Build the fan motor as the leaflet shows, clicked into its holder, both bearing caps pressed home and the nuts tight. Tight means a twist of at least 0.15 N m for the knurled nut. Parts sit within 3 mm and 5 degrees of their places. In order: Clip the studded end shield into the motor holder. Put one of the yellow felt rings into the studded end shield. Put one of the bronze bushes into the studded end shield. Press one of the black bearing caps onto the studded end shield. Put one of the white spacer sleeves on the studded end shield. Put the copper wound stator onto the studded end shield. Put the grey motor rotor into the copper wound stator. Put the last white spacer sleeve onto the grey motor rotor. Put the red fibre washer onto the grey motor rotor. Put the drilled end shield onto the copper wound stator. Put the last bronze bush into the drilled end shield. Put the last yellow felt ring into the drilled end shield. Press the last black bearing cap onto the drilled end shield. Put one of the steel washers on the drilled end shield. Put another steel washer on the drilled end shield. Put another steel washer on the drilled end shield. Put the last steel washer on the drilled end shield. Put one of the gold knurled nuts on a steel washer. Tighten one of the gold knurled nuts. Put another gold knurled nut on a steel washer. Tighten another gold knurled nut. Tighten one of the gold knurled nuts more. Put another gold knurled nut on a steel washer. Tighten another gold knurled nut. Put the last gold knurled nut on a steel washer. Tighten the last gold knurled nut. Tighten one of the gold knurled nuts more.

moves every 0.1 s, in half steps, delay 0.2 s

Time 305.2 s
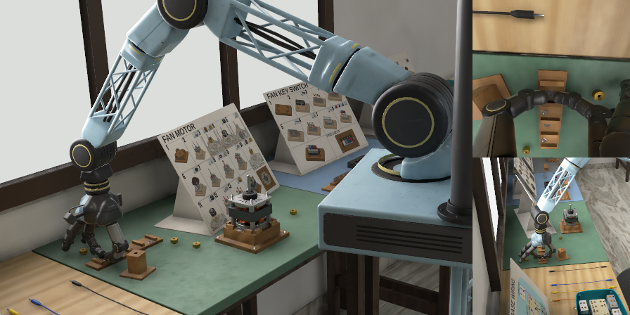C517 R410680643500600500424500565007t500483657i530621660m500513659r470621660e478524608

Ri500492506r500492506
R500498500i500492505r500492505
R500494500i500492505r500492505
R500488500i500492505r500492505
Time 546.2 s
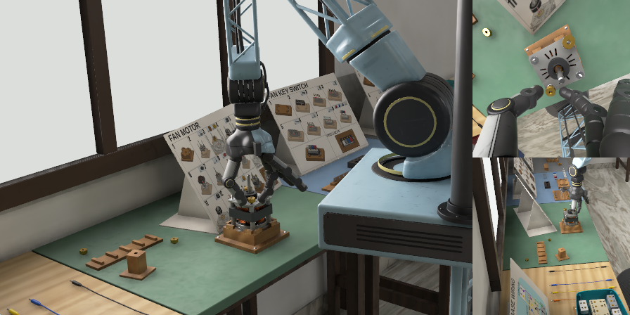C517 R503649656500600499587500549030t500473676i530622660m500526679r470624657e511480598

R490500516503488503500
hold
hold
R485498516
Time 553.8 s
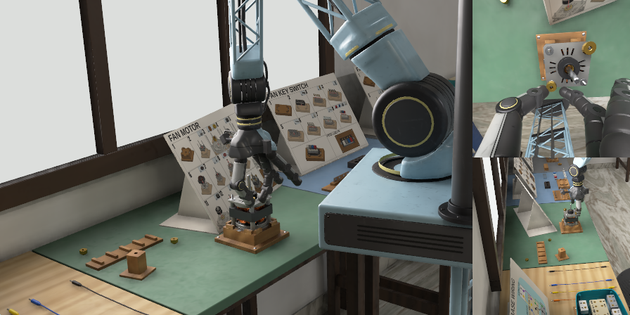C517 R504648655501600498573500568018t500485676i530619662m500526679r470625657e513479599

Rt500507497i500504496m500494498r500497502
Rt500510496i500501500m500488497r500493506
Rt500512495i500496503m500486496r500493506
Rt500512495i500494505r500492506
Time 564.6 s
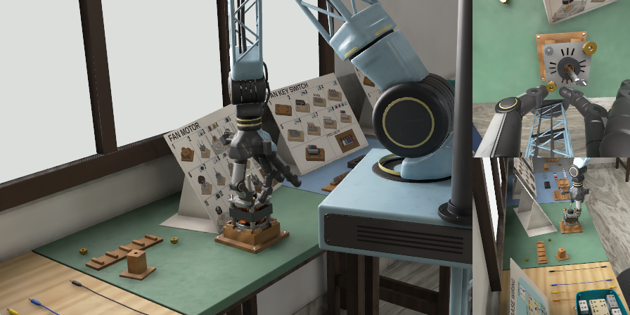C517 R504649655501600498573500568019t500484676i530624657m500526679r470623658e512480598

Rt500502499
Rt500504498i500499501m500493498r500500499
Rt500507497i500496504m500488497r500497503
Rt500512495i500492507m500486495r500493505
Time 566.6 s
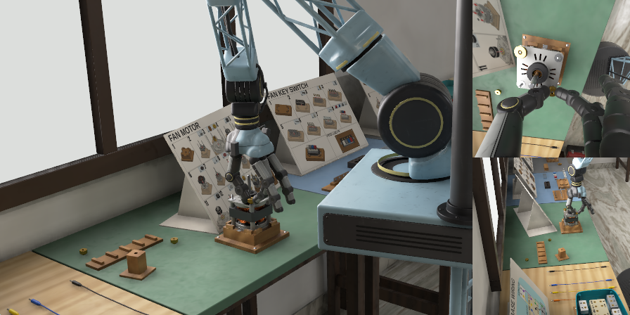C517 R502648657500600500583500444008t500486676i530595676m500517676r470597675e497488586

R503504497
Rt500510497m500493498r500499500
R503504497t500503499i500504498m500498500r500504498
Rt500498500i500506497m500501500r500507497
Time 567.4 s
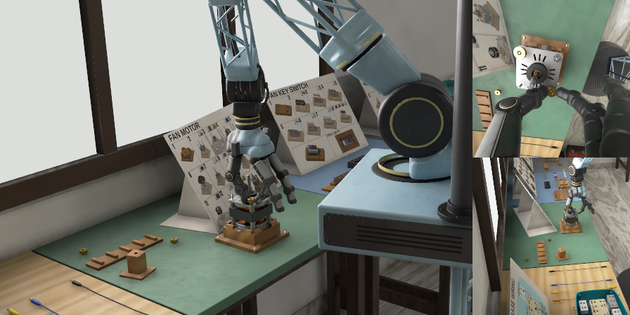C517 R502648657500600500583501444015t500482676i530601673m500520676r470602673e497488586

Rt500492500i500513491m500507501r500512492
Ri500513491r500513491
Ri500510493r500511492
R500502500500498500500i500507494m500500501r500507494
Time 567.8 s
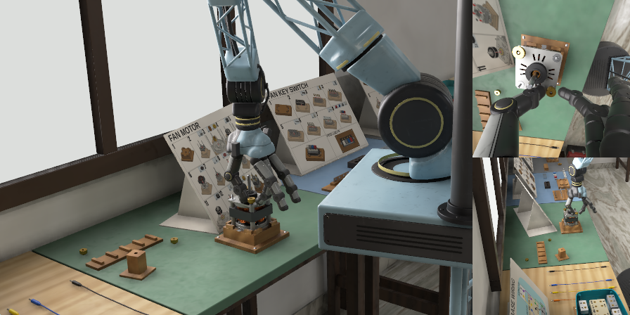C517 R502649657500600500583501444027t500475675i530614665m500526678r470614665e497488586

R500502500500468500500i500505496m500498500r500504497
R500502500499432498500r500503498
R500502500499412498500m500498500
R500502500498408501500
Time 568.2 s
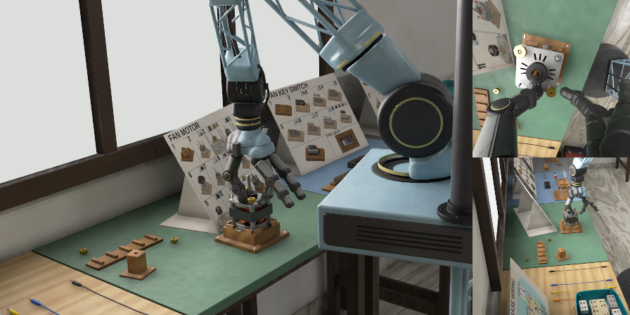C517 R502649657499600501591501458031t500473675i530624657m500527678r470624657e500486589

R502502499498410501500
R500500500500410500500
R500498500500410500500
R497498503500414500500t500501500
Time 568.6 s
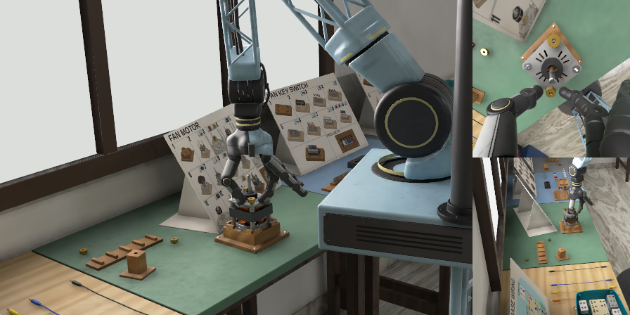C517 R502649657500600500597500525030t500472676i530625657m500525678r470624658e508482596

R496498511503444501500
R489498514503478501500
hold
hold
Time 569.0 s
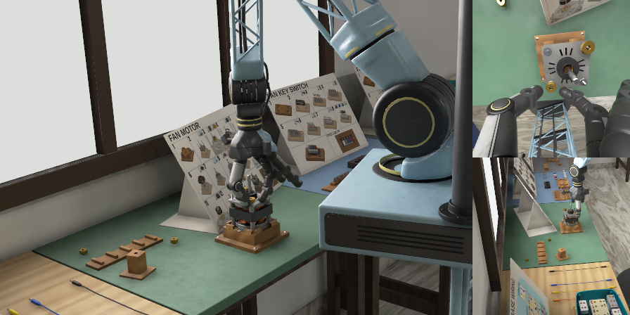C517 R504649655501600499573500568029t500473676i530624657m500525678r470624658e512480599

hold
hold
Rt500503500m500496500
R487500515t500504500m500494500
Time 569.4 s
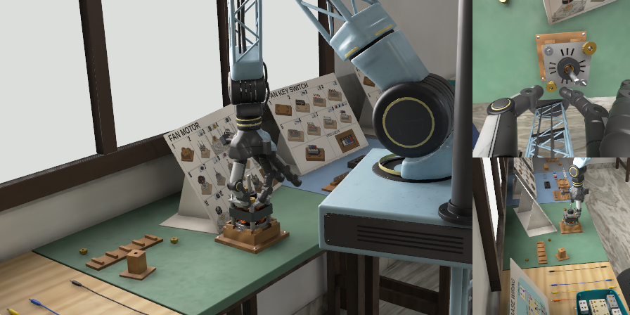C517 R504649655502600497574500568029t500473676i530624657m500526678r470624658e511480599

Rt500504500
Rt500504500m500499499
Rt500504500
Rt500504500
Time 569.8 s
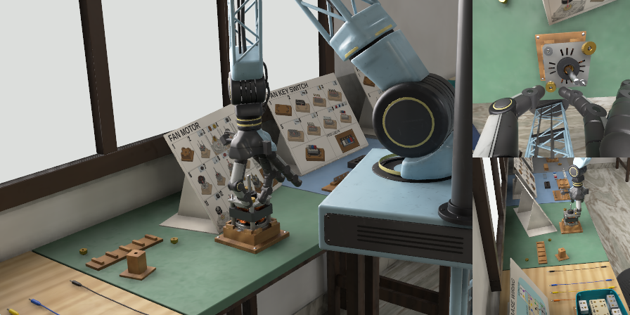C517 R504649655502600499573500568024t500477676i530624657m500524679r470624658e512480599

Rt500504500
Rt500504500m500499500
Rt500504500m500499500
Rt500505500
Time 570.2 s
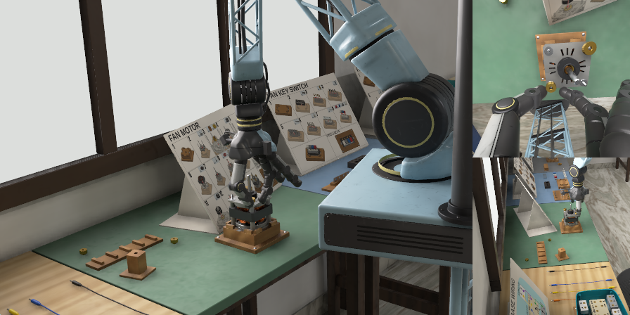C517 R504649655502600498573500568021t500481676i530624657m500526678r470624658e512480599

Rt500505500
Rt500505500
Rt500506500
Rt500506499
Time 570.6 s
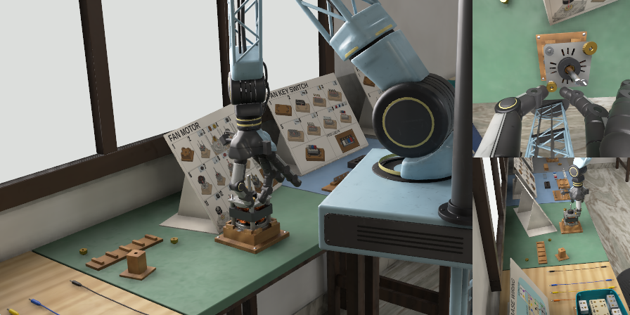C517 R504649655502600498573500568020t500484676i530624657m500527679r470624658e512480599

Rt500502499m500497499
Rt500505498i500499501m500492498r500499500
Rt500508497i500496504m500486496r500496503
Rt500511495i500492507m500482494r500493506
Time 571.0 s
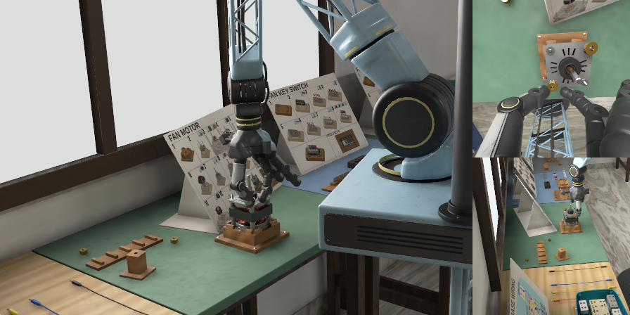C517 R504649655502600498573500568019t500485676i530624657m500527679r470624658e512480598

Ri500491507r500493505
Rt500511496i500492506r500494504
R501500508501522502500t500511496i500492506m500492498r500495503
R501498508501558502500i500492505r500492505
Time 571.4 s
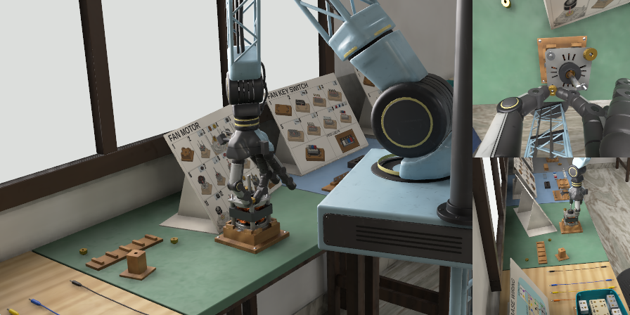C517 R502649656501600499572500569007t500486676i530615665m500517676r470613667e512480599

R501498506503584501500i500492505m500493498r500492505
R501500506502592499500r500492505e456518465
R501500508502594499500i500494503r500494503
R503500507502594499500
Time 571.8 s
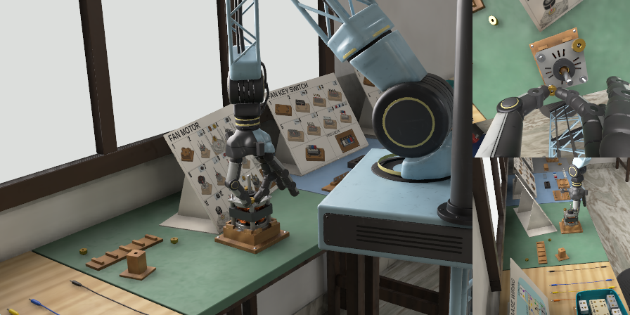C517 R502649656500600499595501532007t500486676i530606671m500516676r470605672e506482594

R505500506502594499500t500513495i500495503m500491497r500497501
R506506508502594499500i500495502r500496501
R506504508502574499500i500496502r500496502
R510504507502538499500i500497501r500497501
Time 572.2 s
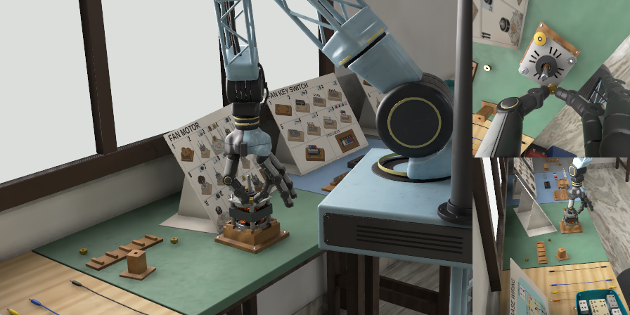C517 R501648656499600499594501465006t500486676i530600674m500516676r470599675e498486587

Ri500497501
hold
hold
R507504501
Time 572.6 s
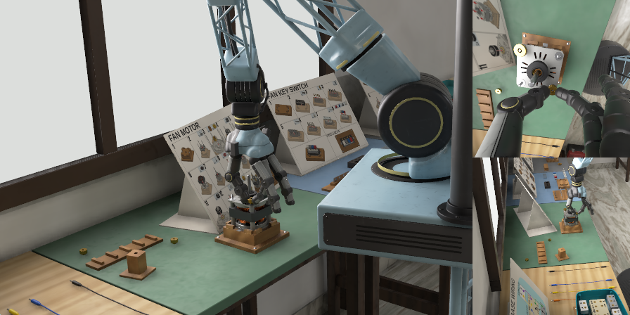C517 R501648657499600500583501444009t500486676i530595676m500518676r470595676e496488586

Rt500508497i500502499m500493498r500502499
Rt500502499i500504498m500499500r500504498
Rt500498500i500505498m500502501r500505498
Rt500498500i500504498m500503500
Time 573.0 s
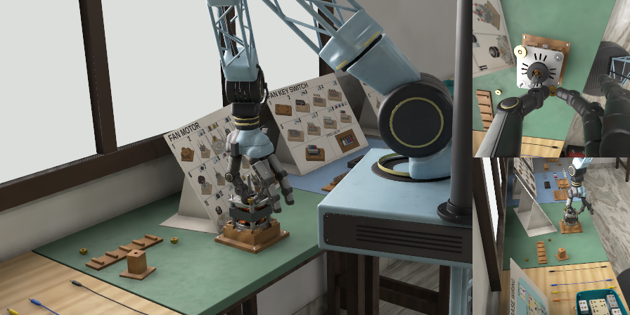C517 R502648657499600501583501444008t500486676i530595676m500517676r470595676e496488586

Rt500498500m500503500r500502499
Rm500503500
Rt500496500m500504500
Rt500489500i500510494m500508501r500510494
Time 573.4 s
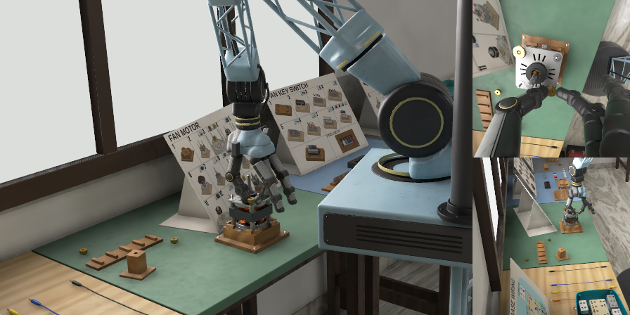C517 R502648657499600500583501444013t500483676i530600674m500520676r470600674e497488586

Rt500487500i500517490r500517489
Rt500487500i500518488m500504501r500519488
R500502500499494498500t500490500i500513491m500501501r500514490
R500502500499460498500t500493501i500508493m500499501r500508494
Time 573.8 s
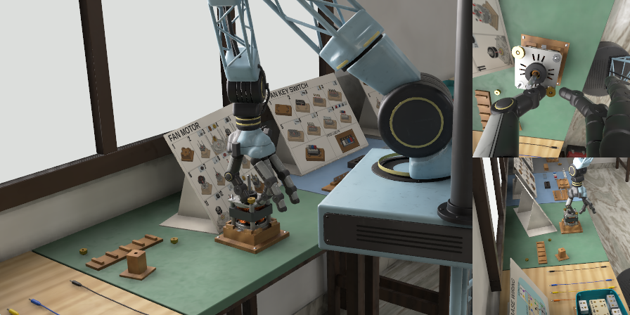C517 R502649657499600500583501444029t500475675i530613666m500527677r470612666e497488586

R498502501500428500500t500495501i500505496
R501502502500412500500t500497501i500502498m500498500r500502498
R500502500500410500500t500499501i500504496r500501499
R499502498500410500500t500502501i500503497
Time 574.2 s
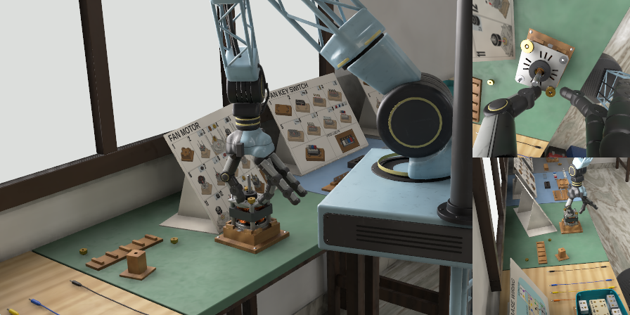C517 R502649657500600500597501478035t500468675i530622660m500527678r470624658e502484591

R500498500500410500500t500505500i500504497r500503497
R501498502499410498500
R498498505500420500500i500502498m500499500r500503497
R494498511501452502500t500502500
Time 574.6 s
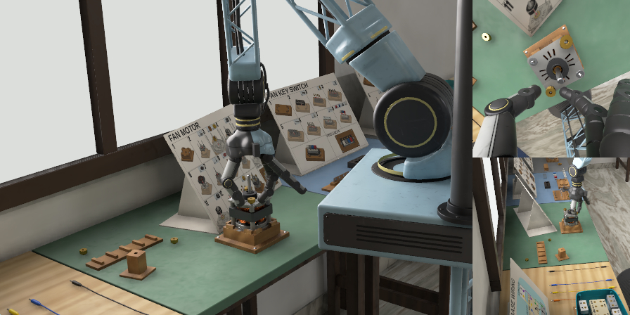C517 R503649656500600500590500545033t500470676i530624658m500526678r470622659e510481597

Rr500504496
hold
R484500514503498503500
Rm500499500
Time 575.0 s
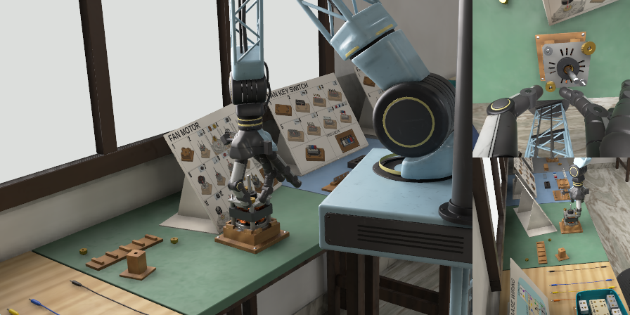C517 R504649655501600498573500568030t500472676i530625657m500526678r470622659e512480599

hold
R487498515t500503500m500496500r500503497
Rt500505500m500495500
Rt500505500m500494500r500503497
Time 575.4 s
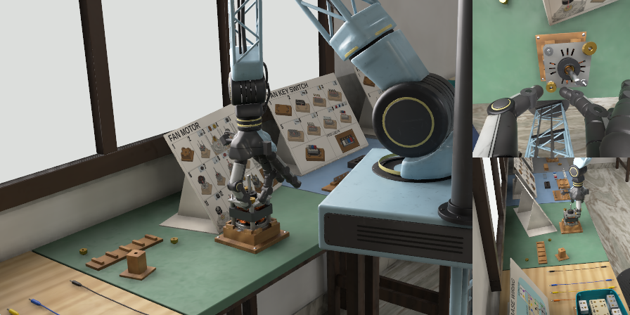C517 R504649655501600499573500568030t500473676i530625657m500526678r470622659e512480599

Rt500505500m500498500
Rt500505500m500499499
Rt500505500
Rt500505500
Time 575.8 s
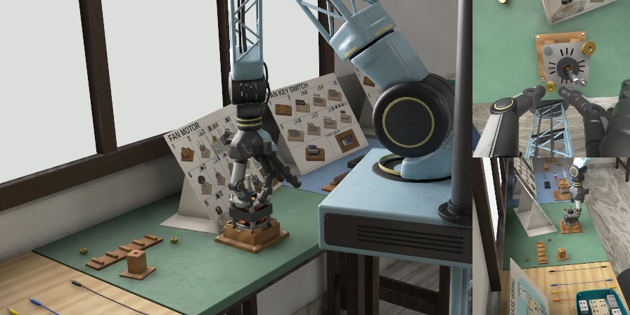C517 R504649655502600498573500568023t500478676i530625657m500525679r470621660e511480599

Rt500505500
Rt500506500m500499500
Rt500506500
Rt500507499
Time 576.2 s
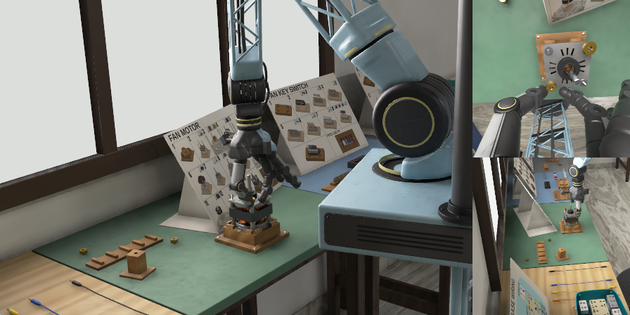C517 R504649655502600498573500568020t500483676i530625657m500526679r470621660e511480598

Rt500507499
Rt500504498i500499501m500494498r500503497
Rt500507497i500495505m500489497r500500499
Rt500510495i500493506m500483495r500496503
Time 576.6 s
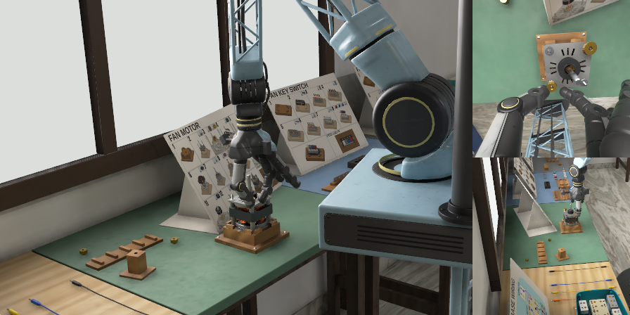C517 R504649655501600498573500568018t500486677i530625657m500526679r470621660e512480598

Rt500511495i500493506m500483494r500494505
Ri500492506r500495504
Ri500492506r500496503
Ri500492506
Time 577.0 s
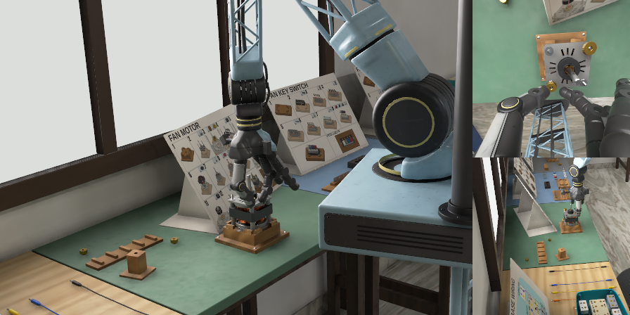C517 R504649655502600498573500568016t500486676i530618663m500526678r470613667e512480598

Ri500492505r500497502
hold
hold
Ri500495503r500499501
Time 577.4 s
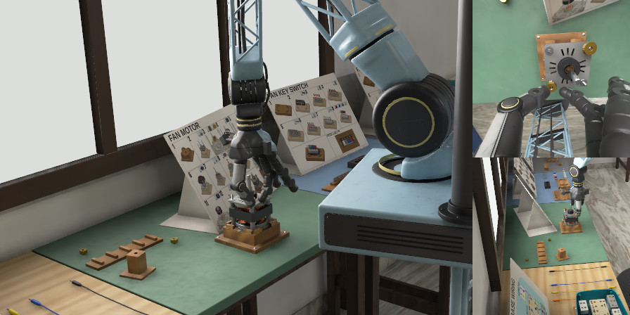C517 R504649655502600499573500568016t500486676i530607671m500526678r470609670e512480598

Ri500494503m500492498
hold
Ri500496502
R495500513501518502500i500496502r500501499
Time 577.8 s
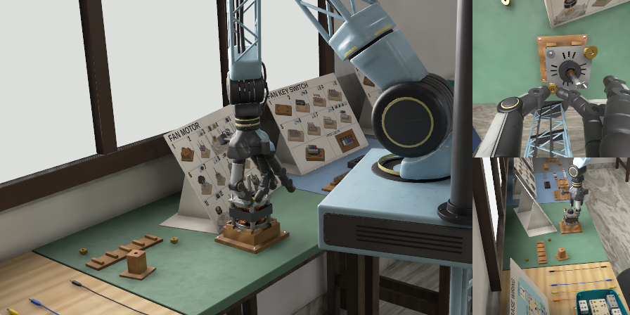C517 R503649656501600499572500569009t500486676i530601674m500518676r470607671e512480599

R497500512501554502500
R496502511503582501500
R496502511502594499500
R499500512502594499500e454524466
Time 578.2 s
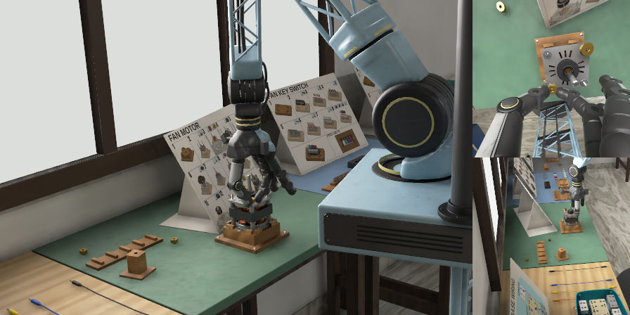C517 R502649656500600499587501550009t500486676i530597676m500518676r470604673e509481596

R501500513502594499500e454524466
R503500512502594499500
R506502513502594499500t500512496i500499500m500491497
R507504510502578499500
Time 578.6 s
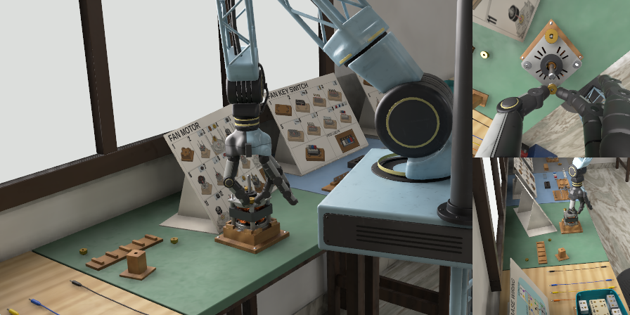C517 R501648655500600499599500484007t500486676i530596676m500516676r470603674e500485589

R508504507502542499500i500499500
hold
hold
hold
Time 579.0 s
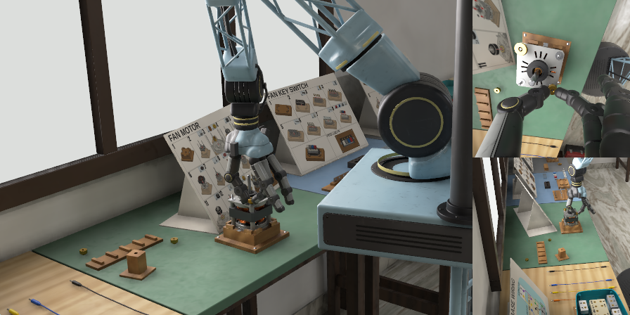C517 R501648657500600500583500444007t500486676i530595676m500517675r470603674e496488585

hold
Rt500510496m500492498r500506496
Rt500505498i500502499m500496499r500504498
Rt500499500i500504498m500501500r500503498
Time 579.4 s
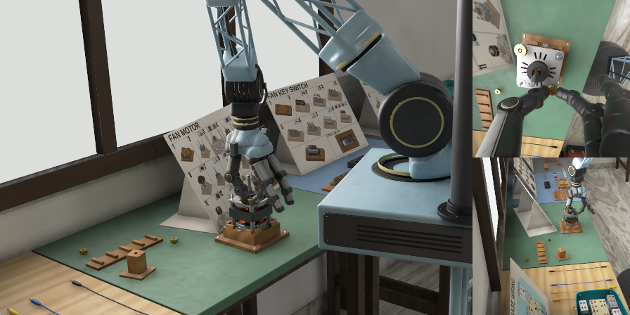C517 R501648657500600500583500444008t500486676i530595676m500517676r470603673e496488585

Rt500499500i500505498m500501500r500503498
Rt500498500i500507497m500503501r500504497
Rt500497500i500508496m500503501r500505497
Rt500495500i500509495m500505501r500507496
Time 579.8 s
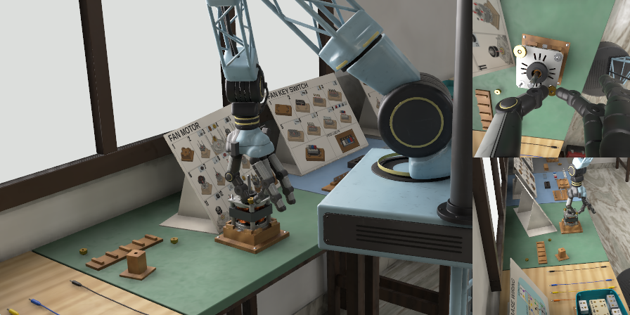C517 R502648657499600500583501444014t500482677i530599674m500520676r470606671e496488586

Rt500492499i500514491m500508501r500510492
R502504499i500515490r500508494
Rt500494500i500513490m500504501
Ri500508493m500501501
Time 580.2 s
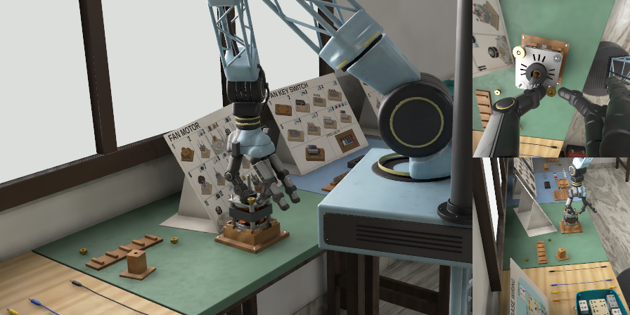C517 R502648657499600500583501444026t500476676i530613667m500526677r470614666e496488586

R500502500500474500500i500505496m500499501r500505495
R500502500500438500500t500499500m500498500r500505495
R502502499499416498500m500497500
R500502500499410498500r500505496
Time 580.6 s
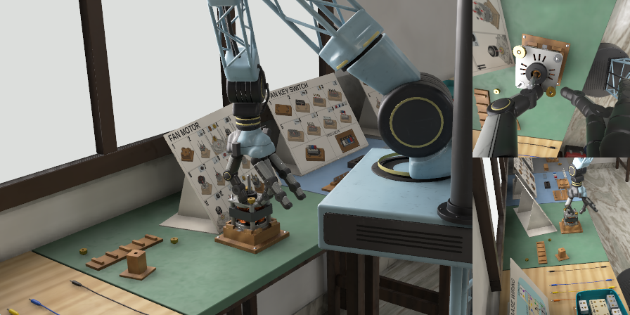C517 R502649657499600501590501456032t500473676i530624658m500528678r470618662e499486588

R497502499499410498500
R500502500500410500500t500500501i500500499r500505496
R500500500498410501500r500504496
R499498503498412501500i500501499
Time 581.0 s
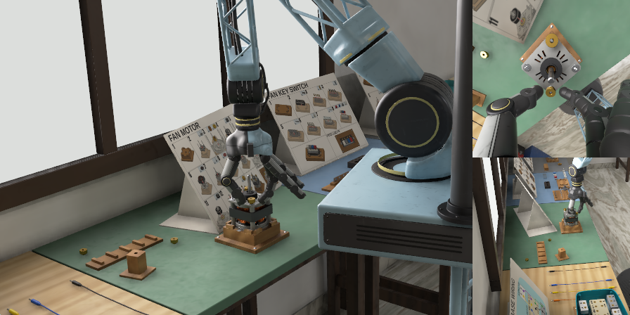C517 R502649657500600500598500522030t500473675i530624658m500526678r470622660e507482595

R495498509501436502500r500503497
R491498513503472503500r500505496
hold
Rm500499500r500502498
